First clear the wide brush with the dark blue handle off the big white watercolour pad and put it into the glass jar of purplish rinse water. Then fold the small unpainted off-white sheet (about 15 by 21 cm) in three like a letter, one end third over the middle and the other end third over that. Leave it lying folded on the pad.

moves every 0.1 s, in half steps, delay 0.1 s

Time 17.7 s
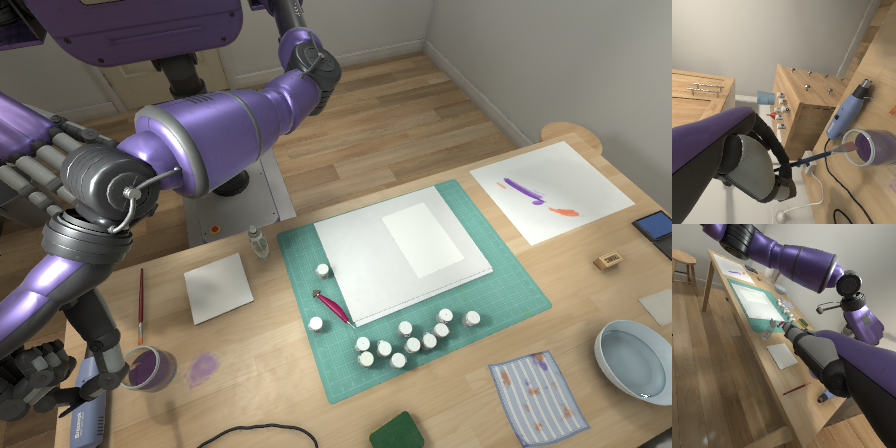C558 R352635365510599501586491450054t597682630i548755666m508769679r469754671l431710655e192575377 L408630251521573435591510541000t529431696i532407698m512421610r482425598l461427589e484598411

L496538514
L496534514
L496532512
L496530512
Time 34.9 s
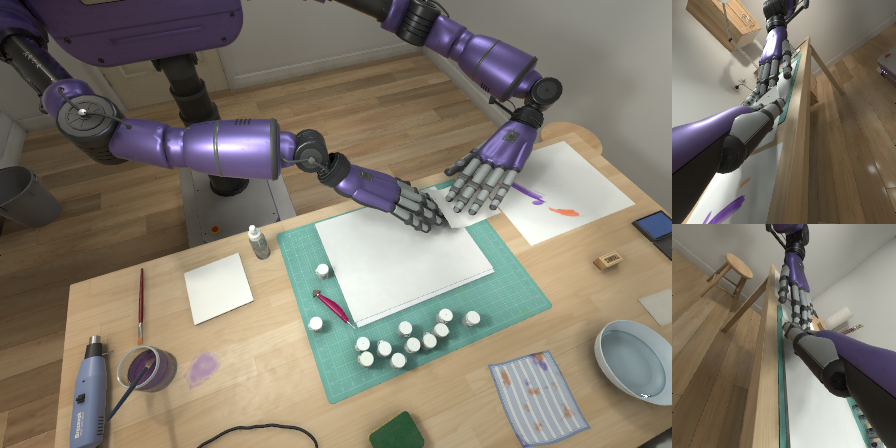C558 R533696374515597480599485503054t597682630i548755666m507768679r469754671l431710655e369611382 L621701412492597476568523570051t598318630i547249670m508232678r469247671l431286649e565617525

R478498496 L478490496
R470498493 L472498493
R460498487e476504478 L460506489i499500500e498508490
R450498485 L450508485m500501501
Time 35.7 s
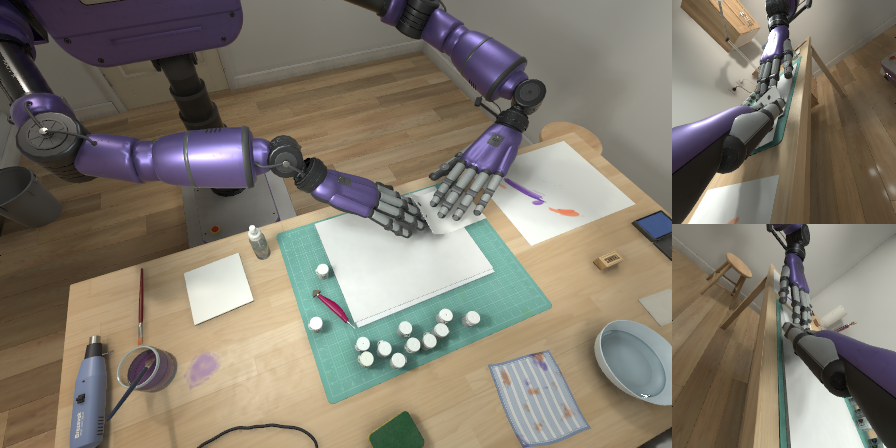C558 R518695368517596479599483503054t597682630i548755666m507768679r469754671l431710655e353612369 L606700406493597476568522570052t598318630i546248669m507231677r469247671l431286649e566616535

R444496481e464496475 L444504483i501502502m501503504
R446492483e464496477 L446504485
R454494485e474496484 L454504489
R468494489 L468504493m501503504
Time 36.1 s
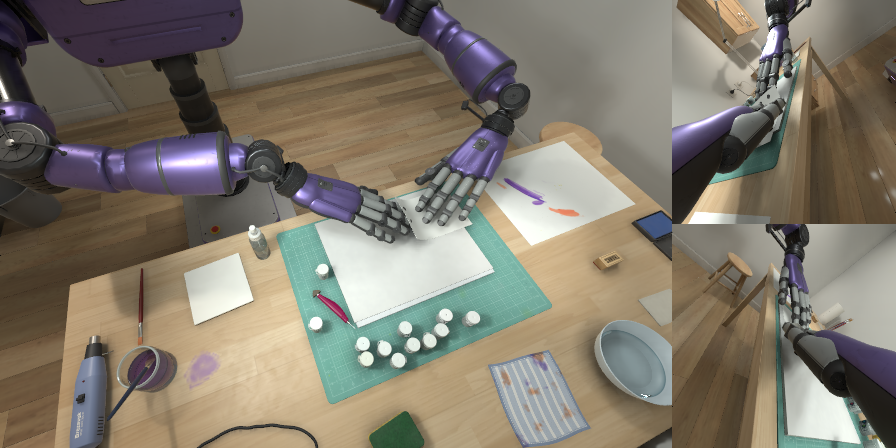C558 R506694364517596479599483503054t597682630i548755666m507768679r469754671l431710655e342612361 L594700401492597476567523570052t598318630i546249669m507231677r469247671l431286649e566615540

R484494496 L484504498m501503504
R498492500 L494504502
R508486506
R518478510 Lm501503503
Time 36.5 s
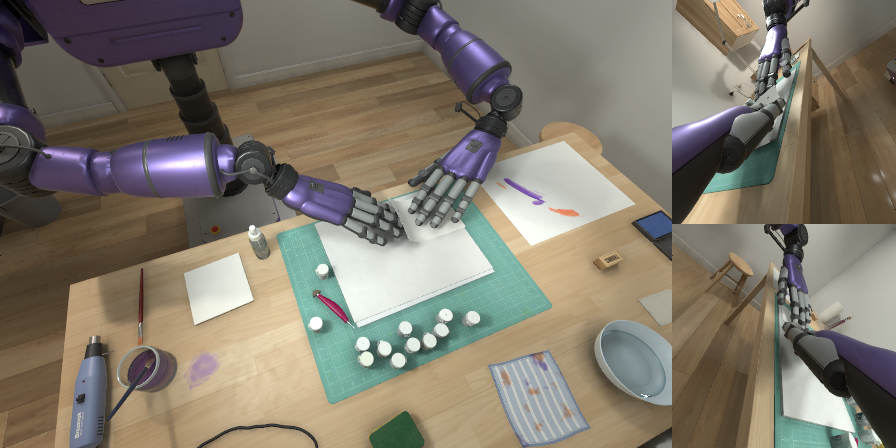C558 R502693362516597480599484503054t597682630i548755666m507768679r469754671l431710655e338611359 L589700400492597475567523570051t598318630i546249669m508231679r469247671l431286649e566615541

R526476512 Li501501501
R532480517i499499500
R536488519
R538494519i499497502m501501500 Lm501503502
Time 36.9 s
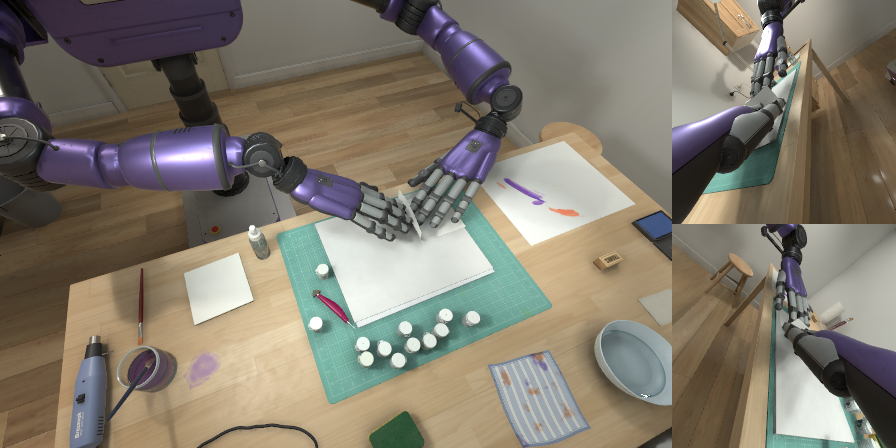C558 R508689364514597481599486503053t597682630i547754666m507768679r469754671l431710655e344608361 L589700400492597475567524570051t598318630i547250670m507232679r469247671l431286649e565615541

R538498517i500495504e543502529 Li501500501
R536500517
R532498515i500497503
R526498514i500499502m501501498 Li501500500
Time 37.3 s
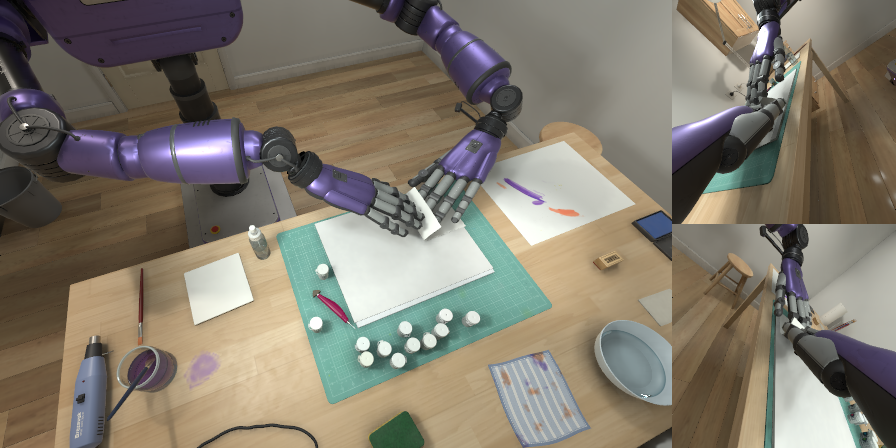C558 R516689368513597481599487503051t597682630i546748671m507768680r469754671l431710655e353607367 L590700400492597475567524570051t598318630i547249670m507233679r469247671l431286649e566615541

R522500514i500501500 Lm503501502
R516502512m502502497 Li502499499m503500501
R508504510i502504497m503502497 L496502502i502499498
Ri503504496 L496498502
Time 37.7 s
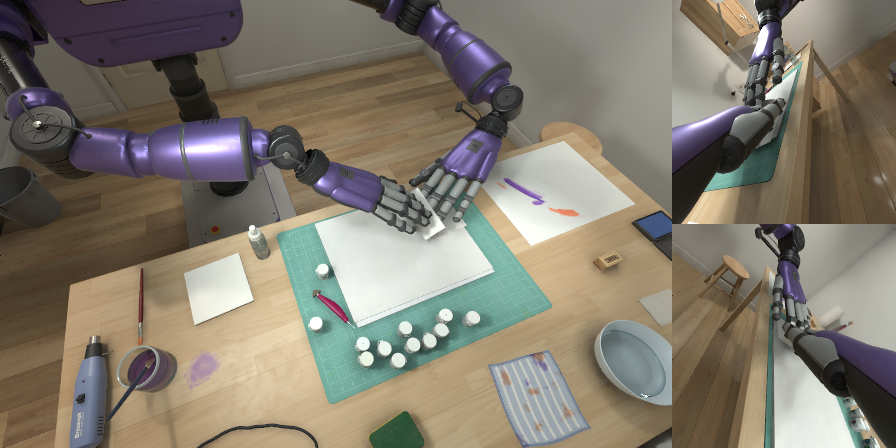C558 R521688369516597481599484501050t597682630i544747673m506768679r469754671l431710655e356608369 L590700400491596475567525570050t598318630i546250671m507233680r469247671l431286649e565615541

Ri504504496m503501498 L500494504m502500500
Rm503501499 L508488508i501498498
R500504506m503500500 L522486512i501498497e503500464
R500506504i503501499 L538488519m501499499e501504462
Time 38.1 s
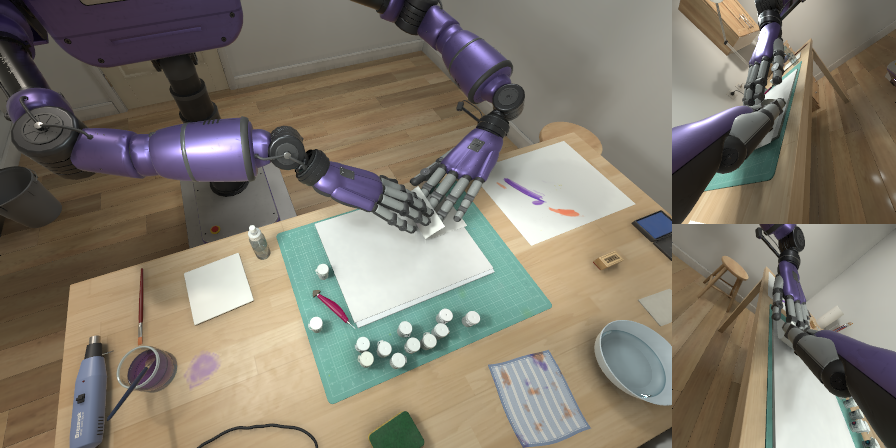C558 R522688369517597481599483502053t597682630i546751669m508770676r469754671l431710655e356608369 L591700401492597476567523570050t598318630i548250671m508233680r469247671l431286649e566615541

R498512502m502498503 L548488525
R496518502i501499501m501498503 L549492529i499499499
R496520504i500498502m500498503 L537488531i499500501m499499499
R498522504m499498503 L519476532m498499499
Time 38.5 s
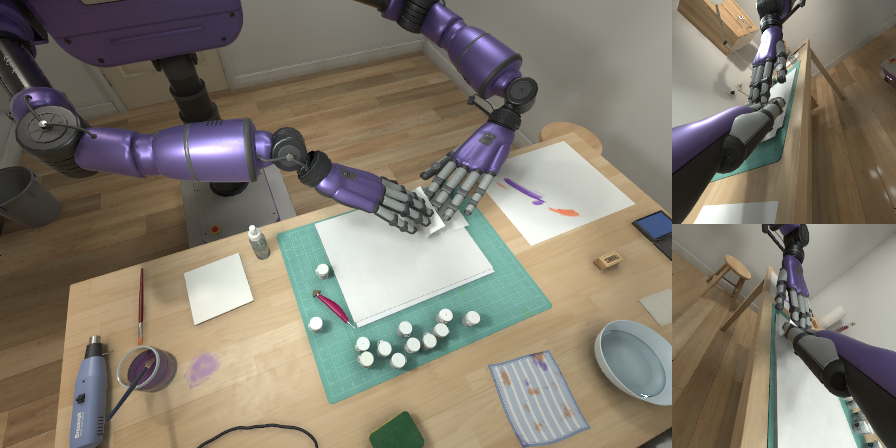C558 R522691370516597481599485503054t597682630i549753667m510770677r469754671l431710655e357609370 L601697405493597476568522569051t598318630i548248668m510232679r469247671l431286649e566613539

R498522502i499497503m498498502 L505470528i499501501
R496520502m498497502 L500476522
R496516502i499498502m498498501 L498490514
R496512502
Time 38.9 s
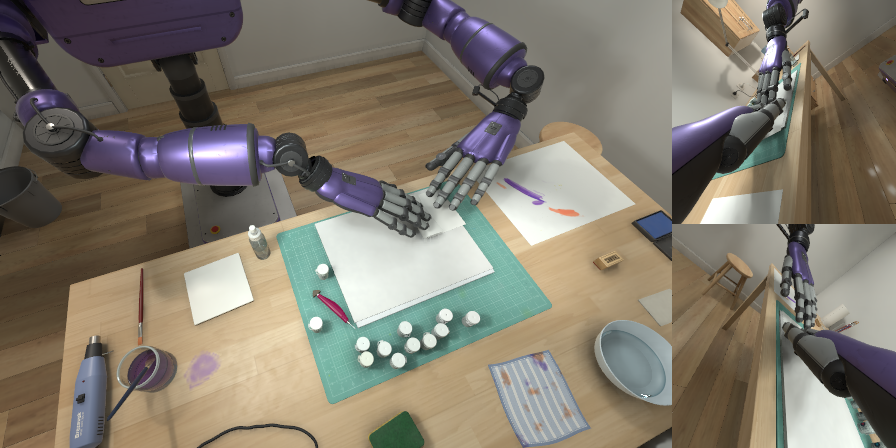C558 R522695370515597480599485503052t597682630i548751669m509768679r469754671l431710655e358611372 L603692411494597476568522570051t598318630i547249669m508231678r469247671l431286649e567609544

R496506502
Ri500498502
Rm500500501
Ri500498503
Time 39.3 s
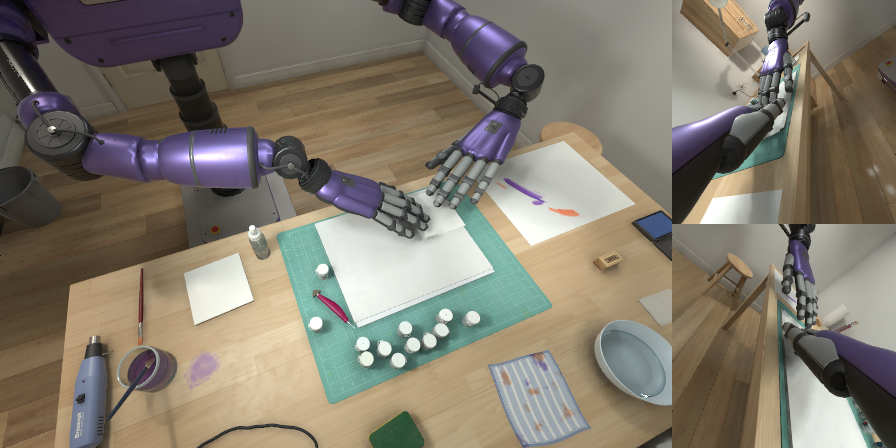C558 R522697370516597480599484503052t597682630i547751668m508768678r469754671l431710655e357613372 L603692411493597477568522570051t598318630i547249669m508231678r469247671l431286649e567609544

hold
L496500502
L488502500
L478510496
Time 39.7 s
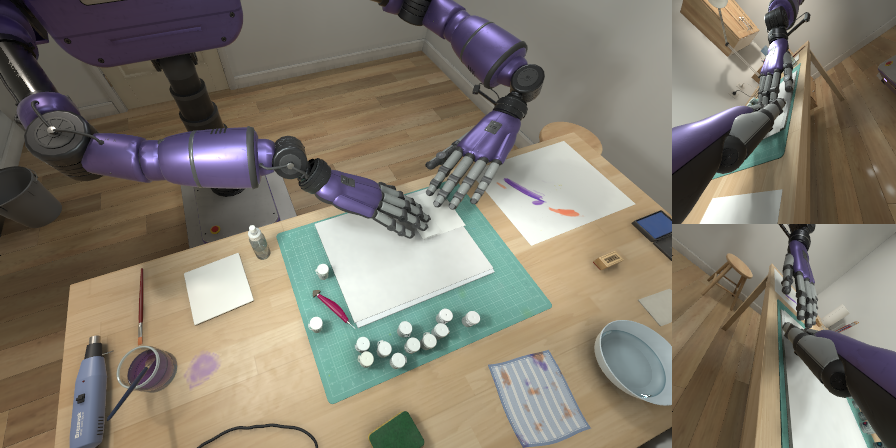C558 R522697370516597480599484503052t597682630i547751669m508768679r469754671l431710655e357613372 L603692411493597477568522570051t598318630i547249669m508231678r469247671l431286649e567609544

Ri500498503 L474518494
L478526496
L488530498
R498498502 L494526502
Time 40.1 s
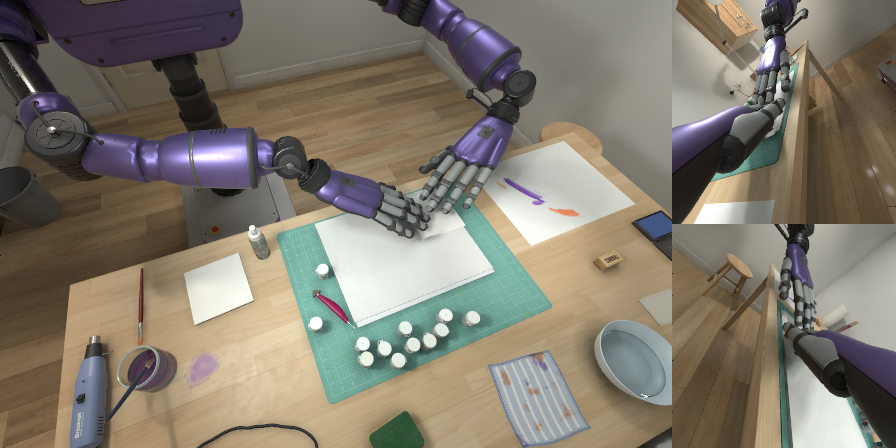C558 R522697370516597480599484503052t597682630i547751669m507768678r469754671l431710655e357613372 L598696409493597477568521570051t598318630i547249669m508231678r469247671l431286649e567610544

R498492502e518490510 L498518502
R496480502i500498502 L498508504m500501501
R496464504 L498504504
R482466516i500499500m500500499
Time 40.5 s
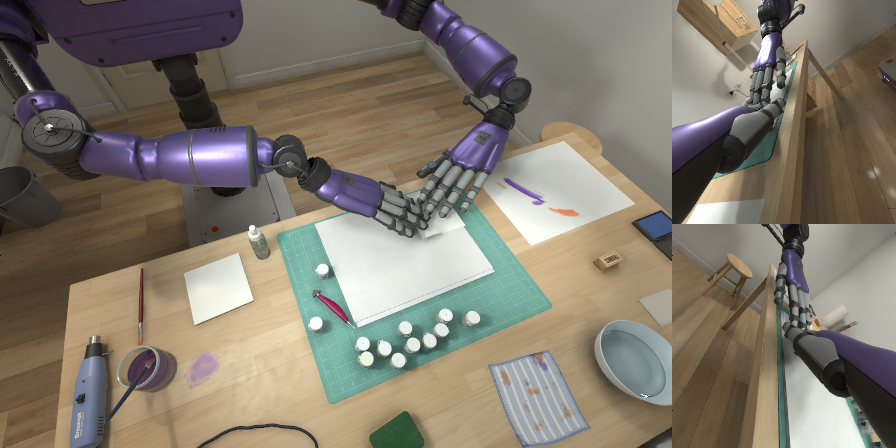C558 R522695370516597480599484503051t597682630i547750671m508768679r469754671l431710655e357611371 L598700409492597476568523570052t598318630i547249668m507230677r469247671l431286649e566613544

R463480535i500501498m500501499 Li500501502
R457506537i500502498m500501499 Lm501502503
R472528525i500502498e490518500 Lm501503503
R486540512 L500502504
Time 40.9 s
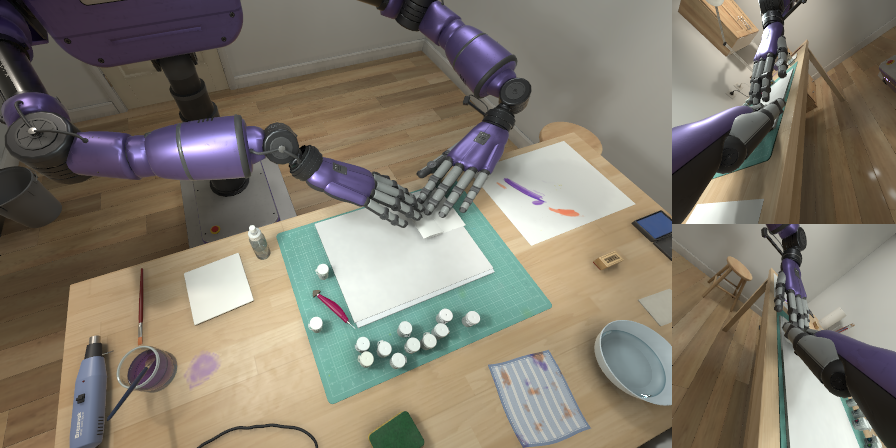C558 R516691375517596479599483502052t597682630i547750670m507769678r469754671l431710655e352611367 L597700409492597476568523570052t598318630i547248669m507230677r469247671l431286649e566613543

R496538506
R498528504 Lm501503503
R496520502
R496514502
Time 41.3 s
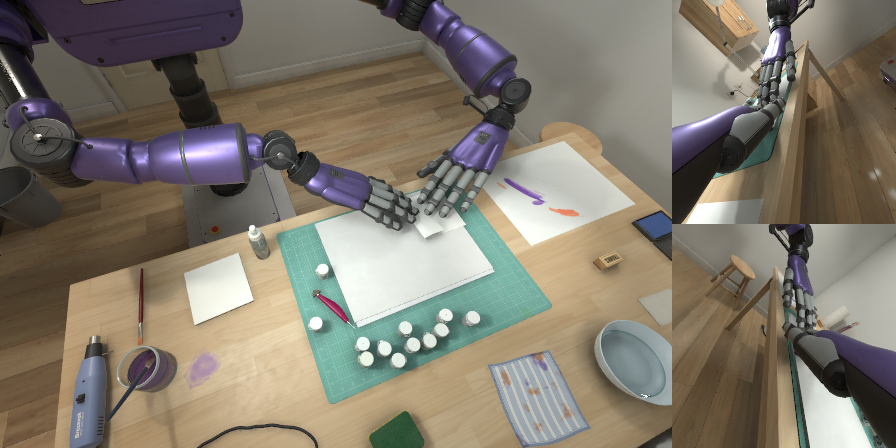C558 R515698376517597480599484503053t597682630i546753667m507769677r469754671l431710655e351615368 L598700409492597475568523570051t598318630i547249669m507231678r469247671l431286649e566613544

R496502502i501497504m501498502
R496484502m501497503
R498466504i501496505 Li500502502
R502458492m501498503 Lm502503504
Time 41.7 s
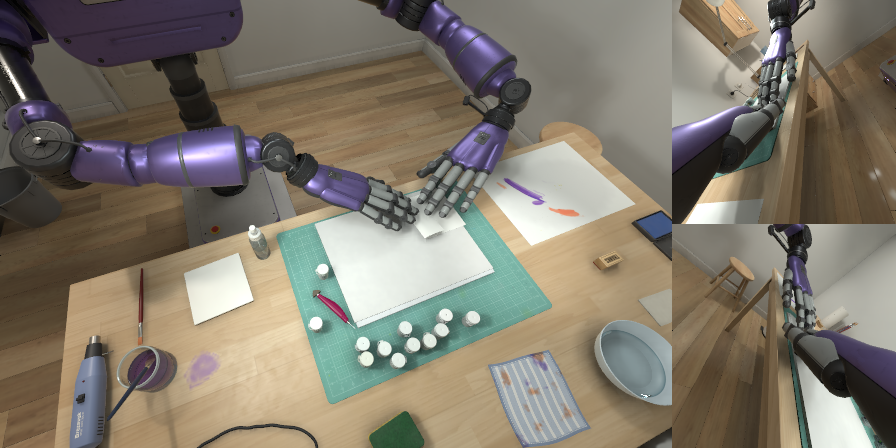C558 R514697376517597480598483503053t597682630i547752668m507769677r469754671l431710655e350615367 L598700409492597475568524570052t598318630i547248669m507231677r469247671l431286649e566613544

R513466468i501499501m500500501e524472506
R519480446i500501499m500501500e526476510
R523492434i500501498m500501499e528490516
R521502440e524508520
